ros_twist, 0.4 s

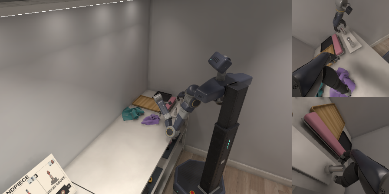R 507 -131 77, 17 -33 -93, 91 41 2, 45, tips 15 17 124, 24 77 125, 6 76 125, -10 40 60, -22 41 54. L 405 224 124, 0 0 -100, -57 82 0, 96, tips 15 12 123, 21 -106 124, 4 -106 125, -13 -107 122, -28 -104 102. Base. Camera -753 1221 1179, 71 -49 -51, -56 -83 2

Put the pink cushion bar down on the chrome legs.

right_twist: {linear: {x: -0.001, y: 0.003, z: 0.018}, angular: {x: 0.00, y: 0.00, z: 0.00}}
right_gripper: {position: 0.068}
right_thumb: {thumb_x: -0.001, thumb_y: -0.032, thumb_z: 0.000}
right_index: {index_x: -0.001, index_y: 0.030, index_z: 0.001}
right_middle: {middle_x: 0.000, middle_y: 0.034, middle_z: 0.000}
right_ring: {ring_x: 0.000, ring_y: 0.000, ring_z: 0.004}
right_little: {little_x: 0.001, little_y: 0.000, little_z: 0.007}
left_twist: {linear: {x: 0.000, y: 0.000, z: 0.000}, angular: {x: 0.00, y: 0.00, z: 0.00}}
left_gripper: {position: 0.096}
left_thumb: {thumb_x: 0.000, thumb_y: 0.000, thumb_z: 0.000}
left_index: {index_x: 0.000, index_y: 0.000, index_z: 0.000}
left_middle: {middle_x: 0.000, middle_y: 0.000, middle_z: 0.000}
left_ring: {ring_x: 0.000, ring_y: 0.000, ring_z: 0.000}
left_little: {little_x: 0.000, little_y: 0.000, little_z: 0.000}
cmd_vel: {linear: {x: 0.000, y: 0.000}, angular: {z: 0.000}}
